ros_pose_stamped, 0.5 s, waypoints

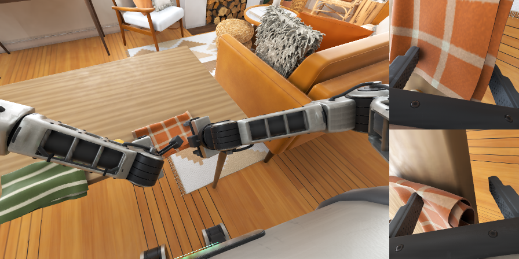R 425 -110 -14, 59 22 -78, -78 -10 -62, 90. L 407 34 -14, 62 2 -78, -78 -10 -62, 90. Base. Head -17 53. Camera 111 -22 463, 58 -18 -80, -30 -95 0
right_pose: {position: {x: 0.4247, y: -0.1100, z: -0.0139}, orientation: {x: -0.723, y: 0.605, z: -0.165, w: 0.290}}
right_gripper: {position: 0.0896}
left_pose: {position: {x: 0.4069, y: 0.0340, z: -0.0141}, orientation: {x: -0.701, y: 0.631, z: -0.238, w: 0.230}}
left_gripper: {position: 0.0901}
base: {forward: 0.0000, left: 0.0000, turn_left: 0.000}
head: {pan: -0.301, tilt: 0.921}

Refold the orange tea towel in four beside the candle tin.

right_pose: {position: {x: 0.4201, y: -0.1107, z: -0.0123}, orientation: {x: -0.724, y: 0.606, z: -0.162, w: 0.288}}
right_gripper: {position: 0.0801}
left_pose: {position: {x: 0.4018, y: 0.0333, z: -0.0124}, orientation: {x: -0.703, y: 0.633, z: -0.232, w: 0.226}}
left_gripper: {position: 0.0807}
head: {pan: -0.298, tilt: 0.919}
